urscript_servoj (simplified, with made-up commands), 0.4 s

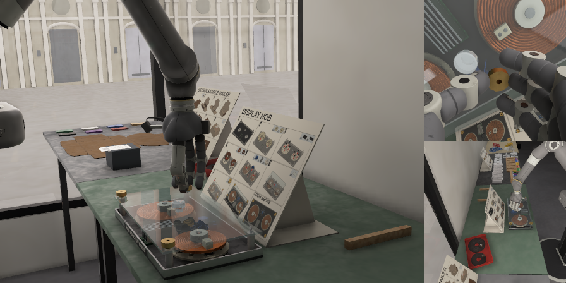R joints 13 35 -8 117 1 33 -83, 505 -167 971, 0 0 -100, 69 72 0, 20, tips 0 -18 174, 30 13 176, 0 25 179, -30 13 176. Torso joints 895. Base. Camera -5 -1200 1292, 49 85 -19, 86 -50 -4
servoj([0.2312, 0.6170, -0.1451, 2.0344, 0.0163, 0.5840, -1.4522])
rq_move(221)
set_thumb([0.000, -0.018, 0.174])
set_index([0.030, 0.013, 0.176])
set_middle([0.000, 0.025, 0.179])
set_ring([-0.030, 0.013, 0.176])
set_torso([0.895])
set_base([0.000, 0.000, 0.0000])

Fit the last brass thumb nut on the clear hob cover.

servoj([0.5510, 0.6844, 0.0262, 1.8290, -0.2159, 0.7263, -2.1171])
rq_move(245)
set_thumb([0.000, -0.009, 0.171])
set_middle([0.000, 0.007, 0.173])
set_base([0.000, 0.000, -0.0001])
